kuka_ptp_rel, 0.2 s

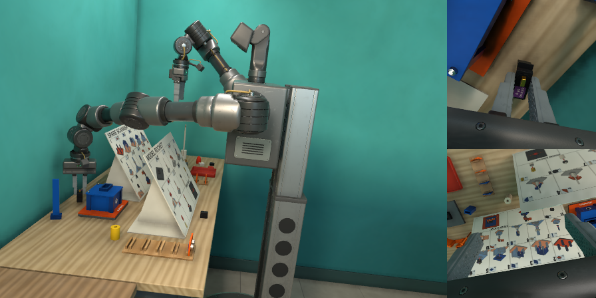R joints 136 27 -87 128 -81 46 -165, 354 -157 413, 0 0 -100, 0 100 0, 110. L joints 87 -12 -128 27 -67 31 69, 662 75 51, 0 -1 -100, 93 37 0, 19. Torso joints 721. Base. Camera 120 1257 546, 2 -97 -23, -99 -4 10

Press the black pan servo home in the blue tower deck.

R: PTP_REL {A1 -0.01, A2 -0.02, A3 -0.03, A4 -0.04, A5 -0.01, A6 -0.02, A7 -0.05}
L: PTP_REL {A1 2.91, A2 1.62, A3 3.75, A4 3.55, A5 -2.90, A6 -2.15, A7 -0.24}
L: GRIP(0.1)
